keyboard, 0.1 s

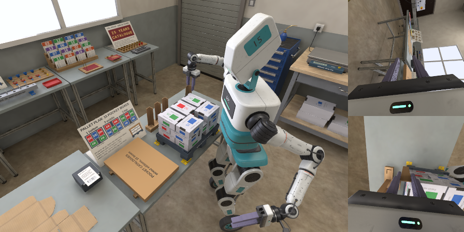R 129 838 1362, -1 100 1, 75 1 -66, 35. L 277 966 395, -98 18 -13, -17 -98 -2, 46. Base. Camera 1122, 0 64 77, 100 0 0

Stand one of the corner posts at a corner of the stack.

R> d3 f1 s8 x2
